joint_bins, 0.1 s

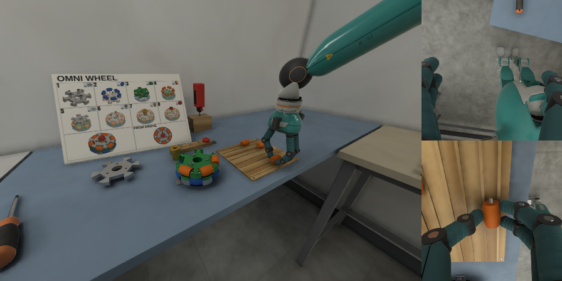R joints 66 98 -88 112 -91 55 36, 335 -459 31, 0 0 -100, -99 14 0, 18, tips 0 -18 145, 12 17 147, -12 17 146. L joints 128 79 -78 102 -54 109 -33, 361 239 452, 0 0 -100, 0 -100 0, 126, tips 0 75 145, 12 -74 147, -12 -74 147. Torso joints 482. Base. Head -40 26. Camera 179 -59 269, 69 -58 -43, -64 -77 0

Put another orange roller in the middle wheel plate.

134 131 133 129 135 141 130 6 128 128 128 128 128 128 128 127 128 128 128 128 128 128 128 128 255 128 128 128 128 128 128 128 128 128 128 128 128 128 128 128
